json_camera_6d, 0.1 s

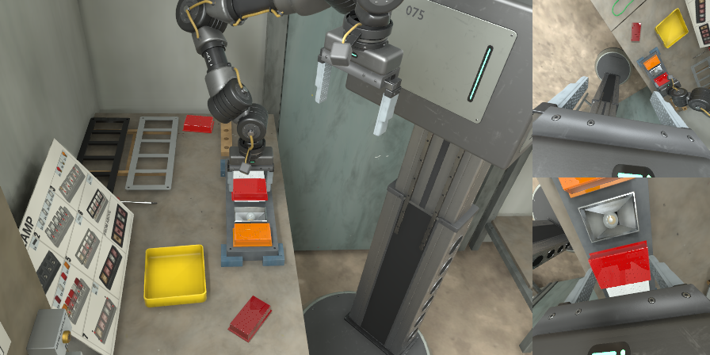R -45 23 1307, -6 75 66, -100 0 -9, 90. L 136 -109 781, -6 75 66, -70 -50 51, 110. Base. Camera 967, 6 -75 -66
{"right": {"position": [-0.045, 0.023, 1.307], "rotation": [0.071, 0.661, -0.747, -0.996, 0.003, -0.092], "gripper": 0.090}, "left": {"position": [0.136, -0.109, 0.781], "rotation": [-0.710, 0.434, -0.554, -0.702, -0.501, 0.507], "gripper": 0.110}, "base": [0.000, 0.000, 0.000]}

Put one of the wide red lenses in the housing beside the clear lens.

{"right": {"position": [-0.045, 0.025, 1.309], "rotation": [0.071, 0.661, -0.747, -0.996, 0.003, -0.092], "gripper": 0.084}, "left": {"position": [0.136, -0.109, 0.781], "rotation": [-0.710, 0.434, -0.554, -0.702, -0.501, 0.507], "gripper": 0.110}, "base": [0.000, 0.000, 0.000]}
